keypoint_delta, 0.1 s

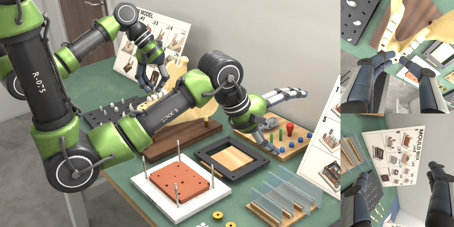R 216 548 883, 81 48 34, 41 -87 27, 126, tips 0 -75 146, 12 74 147, -12 74 147. L -109 608 1248, -1 100 1, 91 1 -42, 10, tips 0 12 145, 12 -12 145, -12 -18 147. Base. Camera 809, -5 49 87, 100 10 0

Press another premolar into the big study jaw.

Rt500500500i500500500m500500500 L512514477491499502509499493t500496499i500507497m500500500 B500500500
